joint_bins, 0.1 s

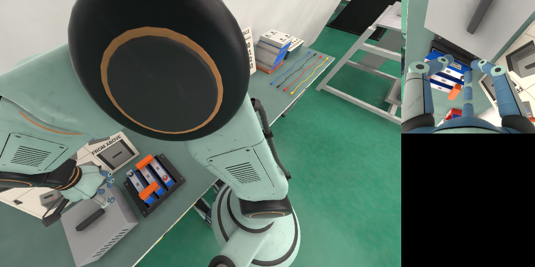R joints -46 16 104 -8 54 52, 308 331 161, -1 0 -100, 100 -2 -1, 31, tips 0 -39 146, 13 7 147, -14 8 147. Torso joints 216. Base. Camera 26 161 650, 39 -37 -84, -69 -72 0

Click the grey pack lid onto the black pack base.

121 134 118 127 132 135 55 128 128 128 128 128 128 128 128 128 128 128 128 128
